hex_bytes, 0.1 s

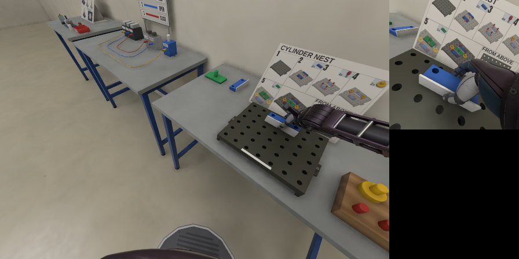R 376 447 415, -21 94 27, 70 -5 72, 45, tips 13 11 104, 19 69 105, 5 69 105, -9 36 47, -18 35 43. Base. Camera 519, 0 76 65, 100 0 0

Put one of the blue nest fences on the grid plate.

800800800800800800A06800800800800800800800800800800800800800800800800800800
